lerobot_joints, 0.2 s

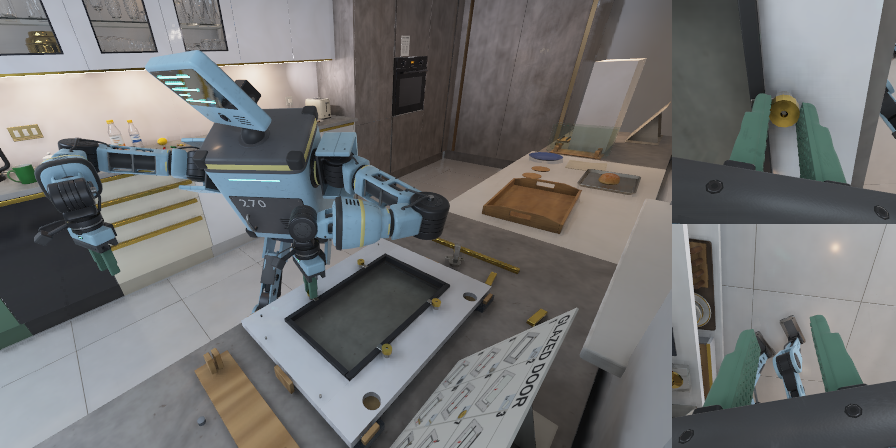R joints 147 57 -116 111 -76 83 -115, 473 -301 163, 0 0 -100, -26 -97 0, 40. L joints 103 56 -80 133 -99 93 -154, 374 220 67, 0 0 -100, -77 -64 0, 22. Torso joints 382. Base. Camera 978 446 610, -86 -21 -47, -21 98 -5
{"right_j1.pos": 147.4, "right_j2.pos": 57.0, "right_j3.pos": -115.7, "right_j4.pos": 111.2, "right_j5.pos": -76.3, "right_j6.pos": 83.5, "right_j7.pos": -115.1, "right_grip.pos": 37, "left_j1.pos": 102.9, "left_j2.pos": 56.2, "left_j3.pos": -80.0, "left_j4.pos": 133.5, "left_j5.pos": -98.6, "left_j6.pos": 93.4, "left_j7.pos": -154.1, "left_grip.pos": 20, "t1.pos": 381.9, "forward.pos": 0.0, "left.pos": 0.0, "turn_left.pos": 0.0}

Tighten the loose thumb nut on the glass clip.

{"right_j1.pos": 147.4, "right_j2.pos": 57.0, "right_j3.pos": -115.7, "right_j4.pos": 111.2, "right_j5.pos": -76.3, "right_j6.pos": 83.5, "right_j7.pos": -115.1, "right_grip.pos": 37, "left_j1.pos": 102.9, "left_j2.pos": 56.2, "left_j3.pos": -80.0, "left_j4.pos": 133.5, "left_j5.pos": -98.6, "left_j6.pos": 93.4, "left_j7.pos": -154.0, "left_grip.pos": 33, "t1.pos": 381.9, "forward.pos": -0.2, "left.pos": 0.1, "turn_left.pos": 0.0}
